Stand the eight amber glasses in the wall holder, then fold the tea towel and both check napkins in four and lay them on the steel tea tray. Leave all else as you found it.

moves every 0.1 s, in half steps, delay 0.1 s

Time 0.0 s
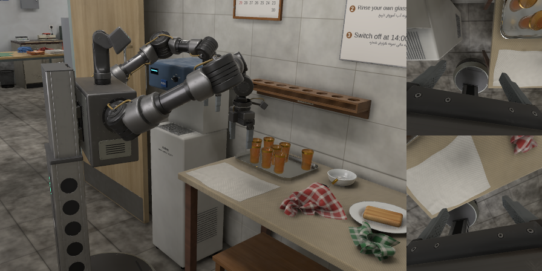C518 R538622604500600500544500410110e517548547 L513616709500600500543500410110e454545727

hold
R500496500 L500496500
R500484500e500484500 L500484500e500484500
R500470500e500468500 L500468500e500468502
R498456500e500456500 L498454500e500456500
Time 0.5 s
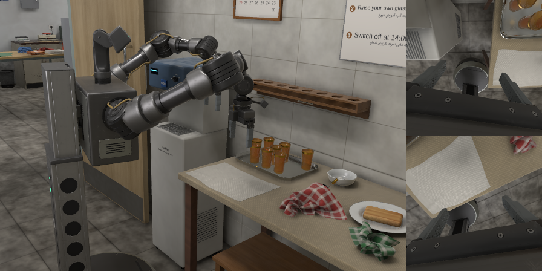C518 R538619604500600500543500410110e517545547 L513612709500600500543500410110e454541727

R498446500e498454500 L498448500e499452496
R500446500e498452500 L500448500e499452496
R500450500e498454500 L500450500e500454498
R500458500e500456500 L500458500e500458500
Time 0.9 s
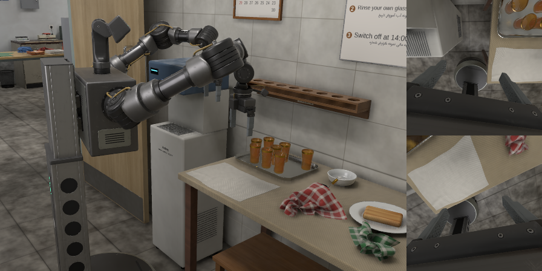C518 R538608604500600500543500410110e516535547 L513601709500600500543500410110e454531727

R500460500e500458500 L500460500e500458500
R500458500e500458500 L500458500e500458500
R500456500e500458500 L500456500e500458500
R500458500e500458500 L498458500e500458502
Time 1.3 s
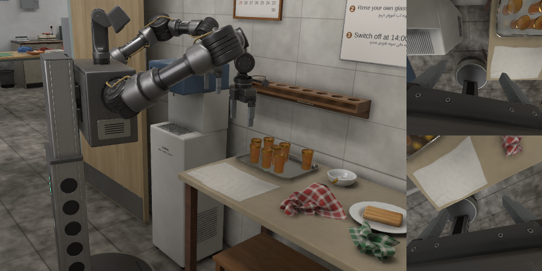C518 R538599604500600500543500410110e516526547 L513592709500600500543500410110e454522727

R498460500e500460500 L498460500e500458502
R500466500e502462500 L500466500e501462504
R500478500e504472499 L500478500e501472506
hold
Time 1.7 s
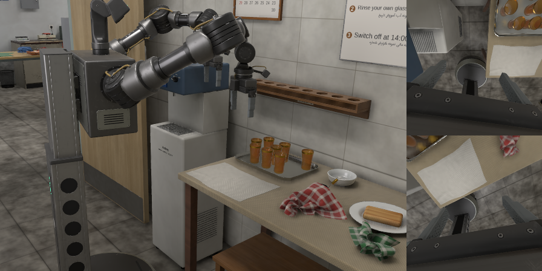C518 R538592604500600500543500410110e517519547 L513586709500600500543500410110e454515727

hold
hold
hold
hold
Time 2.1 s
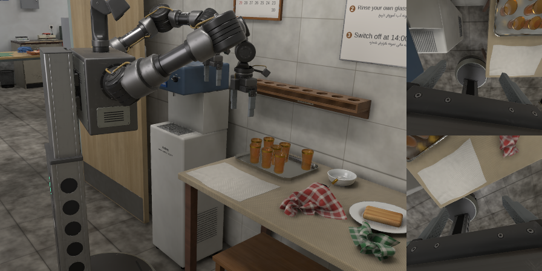C518 R538592604500600500543500410110e517519547 L513586709500600500543500410110e454515728

hold
L500500502 B500500496
B500500489
R500500500 B500500480
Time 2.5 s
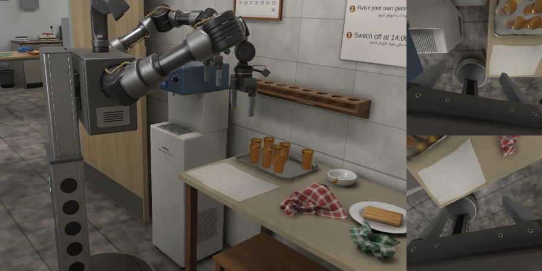C518 R537592602500600500542500409110e516518545 L514586707500600500542500409110e456515727

B500500472
R499500496 L501498494 B500500464
B500500457
B500500450
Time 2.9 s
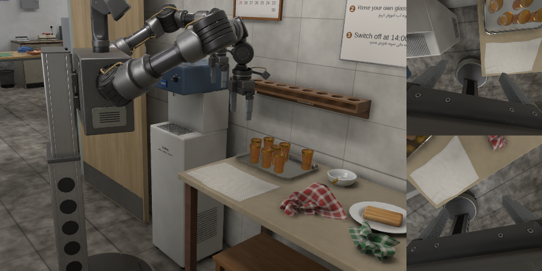C518 R535592589500600500534500406110e510518537 L521586696500600500534500406110e463515722

B500500443
R498500498 B500500437
L500500498 B500500431
B500500428
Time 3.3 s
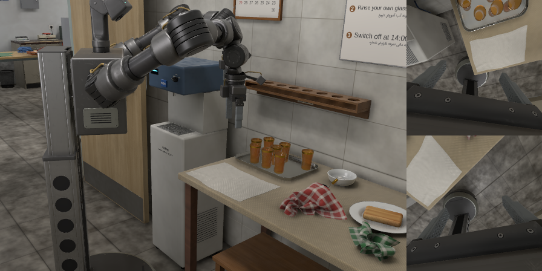C518 R524592561500600500514500401110e487519513 L533586669500600500514500401110e482515704

B500500424
B500500421
R498498500 L498498500 B500500419
B500500419
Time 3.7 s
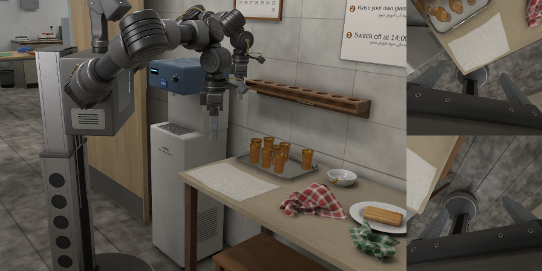C518 R506592532500600500490500400110e458519494 L539586635500600500490500400110e499515681

B500500418
B500500419
B500500421
B500500423
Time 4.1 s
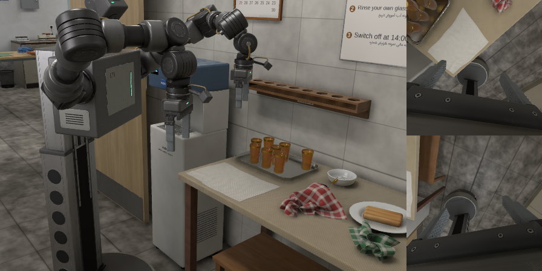C518 R479592507500600500466500406110e423519483 L537586598500600500466500406110e509515654

B500500426
B500500432
B500500436
L502500502 B500500441
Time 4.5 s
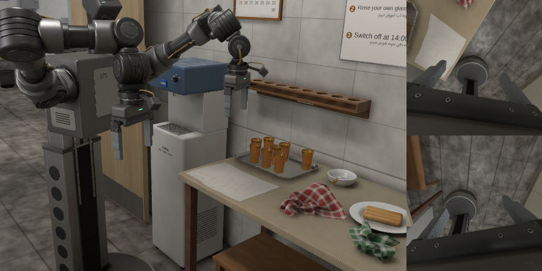C518 R455592494500600500449500414110e399519480 L529586572500600500449500414110e512515634

R502500502 B500500447
B500500454
B500500461
R502498500 L502500502 B500500470
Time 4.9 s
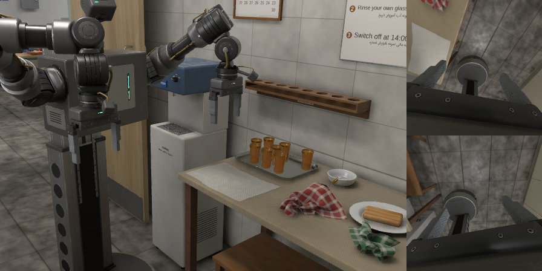C518 R432593485500600500435500424110e372519482 L518586550500600500435500424110e512515611

L501500504 B500500477
R504498503 B500500486
L503500504 B500500494
hold
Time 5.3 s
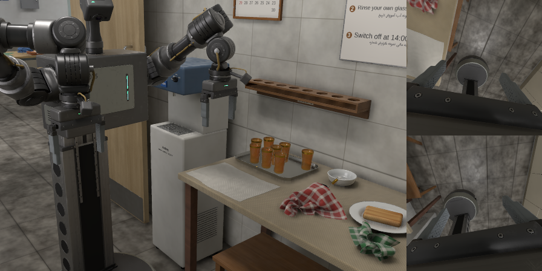C518 R426592484500600500432500427110e365518483 L515586545500600500431500427110e511515606

hold
hold
hold
hold
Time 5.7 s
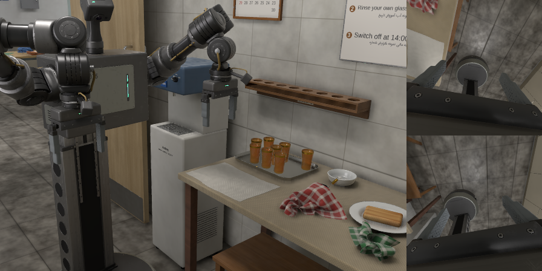C518 R426592484500600500432500427110e365518483 L515586545500600500431500427110e512515606

B508500500
B521500500
B530500500
B529500500
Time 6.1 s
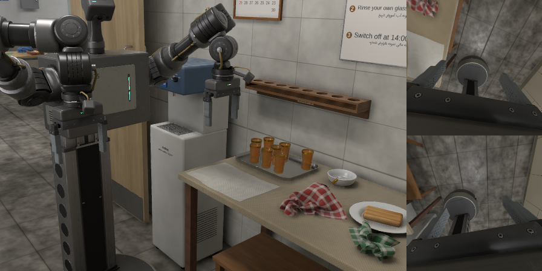C518 R431592479500600499432500427110e371518478 L520585540500600500431500427110e517515601

B517500500
hold
B501500500
B502500500
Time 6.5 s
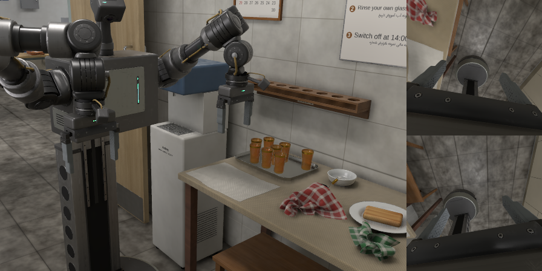C518 R436593475499600500432500427110e373518475 L525586536500600501432500427110e521514599

B502500500
B503500500
B505500500
B506500500
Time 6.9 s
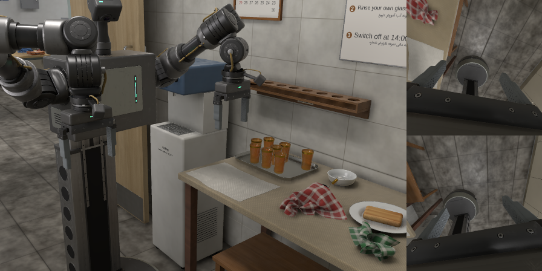C518 R436593474500600500432500427110e375519474 L526586535500600500431500427110e522515597

B506500500
B507500500
B508500500
B508500500
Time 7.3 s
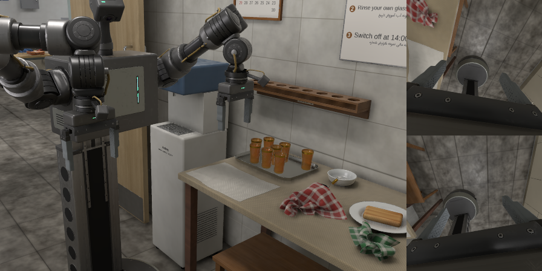C518 R438592473500600500432500427110e377518472 L527585534500600500431500427110e524515595

B509500500
B510500500
B510500500
B510500500
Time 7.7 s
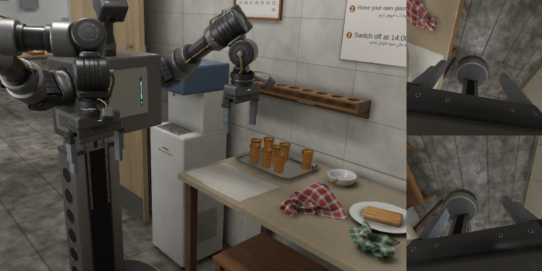C518 R441592470500600500432500427110e380519469 L530586531500600500431500427110e526515593

B510500500
B510500500
B511500500
B511500500
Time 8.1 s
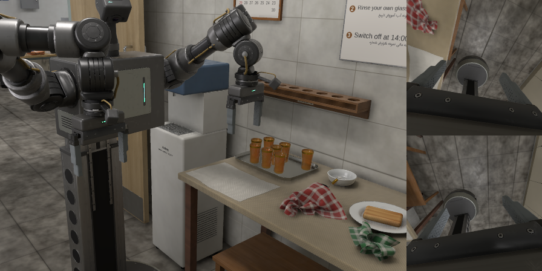C518 R444592466500600500432500427110e384518466 L534586527500600500431500427110e530515589

B511500500
B510500500
B510500500
B510500500
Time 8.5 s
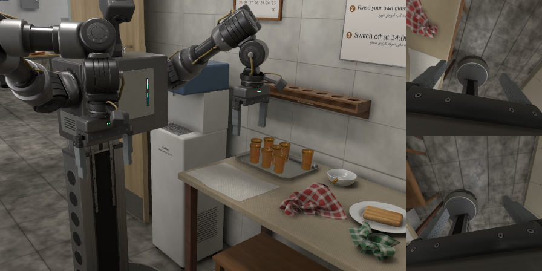C518 R448592463500600500432500427110e387518462 L537586524500600500431500427110e533515586

B510500500
B509500500
B508500500
B508500499
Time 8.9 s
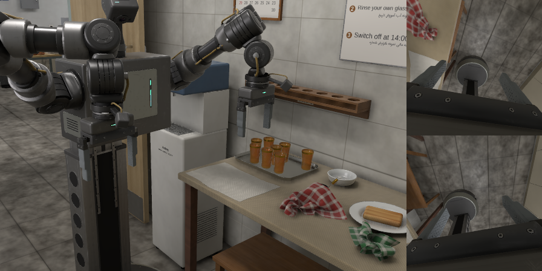C518 R451592460500600500432500427110e390518460 L540586521500600500431500427110e536515583

B508500499
B507500500
B505500500
B505500500
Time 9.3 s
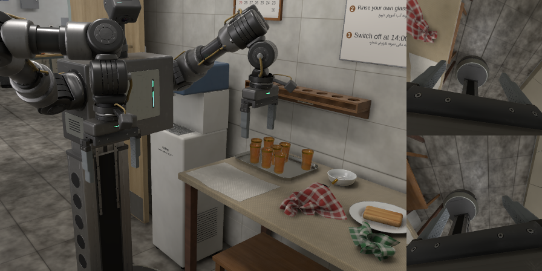C518 R453592458500600500431500427110e392518458 L542586519500600500431500427110e538515581

B504500500
B503500500
B502500500
hold
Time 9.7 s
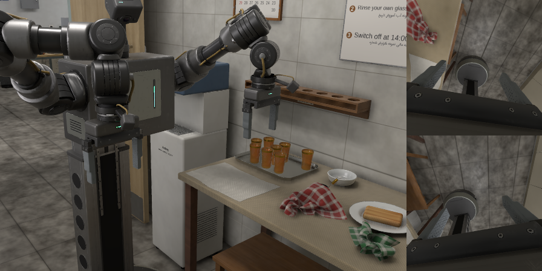C518 R454592457500600500431500427110e393518457 L543586518500600500431500427110e540515580

hold
hold
hold
hold
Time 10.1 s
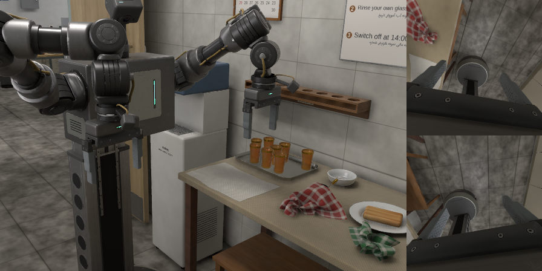C518 R454592457500600500431500427110e393518457 L543586518500600500431500427110e540515580

hold
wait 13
B500500497
B500500494
B500500494
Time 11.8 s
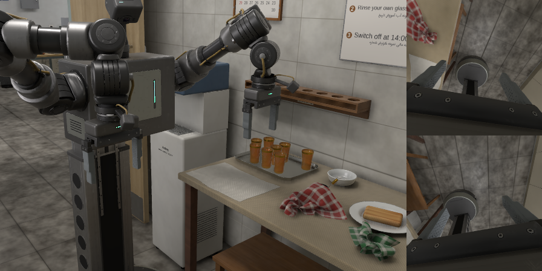C518 R453592457500600500431500428110e392518457 L543586517500600500431500428110e539515579

hold
hold
hold
hold
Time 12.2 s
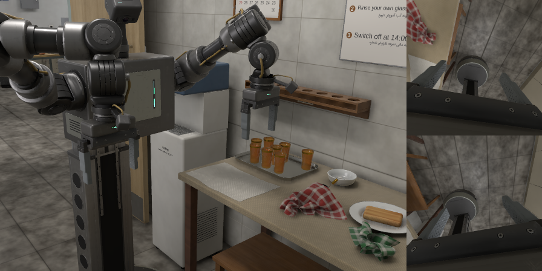C518 R452592457500600500430500428110e391518457 L542586517500600500430500428110e539515578

hold
hold
hold
hold
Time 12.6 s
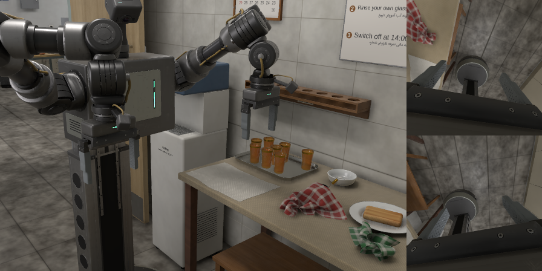C518 R452592457500600500431500428110e391518457 L542586517500600500430500428110e539515578

hold
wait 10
B493500500
B479500500
B464500500
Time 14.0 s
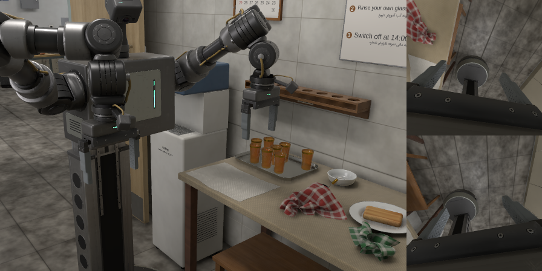C518 R451593458499600500431500428110e388519460 L541586517499600501430500428110e536515581

B454500500
B450500499
B453500499
B463500500
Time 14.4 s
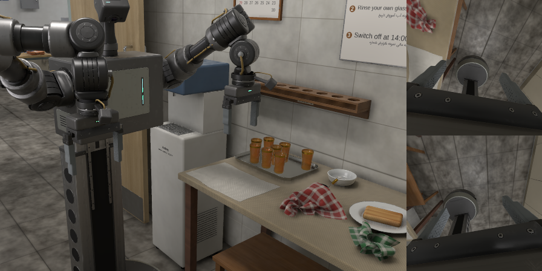C518 R435592473500600500430500428110e373518474 L525585533500600500430500428110e522515595

B479500500
B493500496
B500500483
B501500467
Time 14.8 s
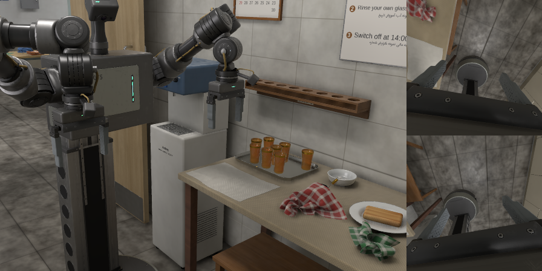C518 R429592478500600500430500428110e369519478 L520585538500600500430500429110e518515599

R492500499 L494498499 B500500459
R490498501 B500500464
B500500481
R508498503 B505500495
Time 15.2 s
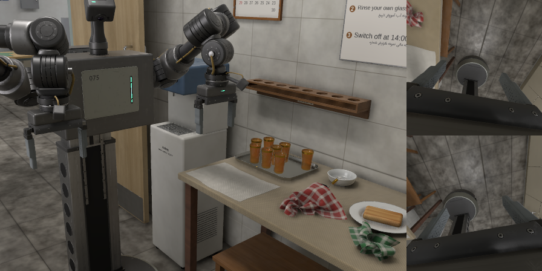C518 R414592475500600500423500436110e354519482 L510586525500600500423500436110e515515586

B514500501
B526500501
B537500501
B546500500
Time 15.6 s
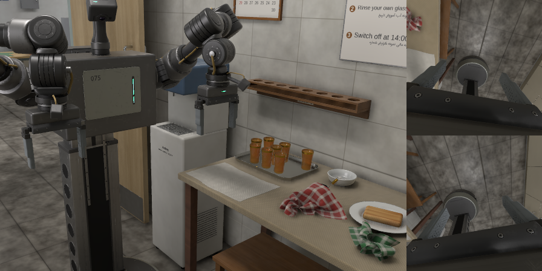C518 R419592470500600499423500437110e360518475 L515585519500600500422500437110e521515578

B554500500
B559500500
L504500503 B564500500
B565500500
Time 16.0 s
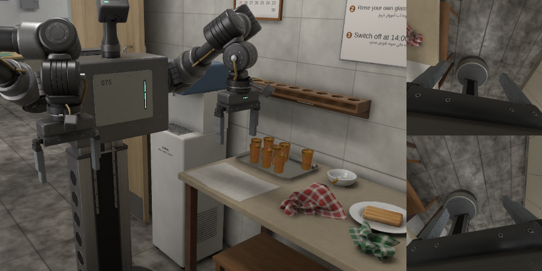C518 R434592451500600500422500437110e376518455 L530586499500600500422500437110e537515558

B564500500
B560500499
B555500499
B548500500
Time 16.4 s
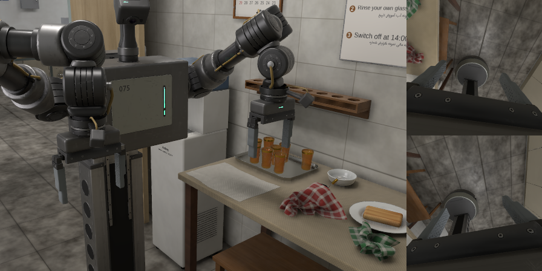C518 R451593428500600500422500437110e392518434 L548586477500600500422500437110e554515537

B540500500
B530500500
B518500500
hold
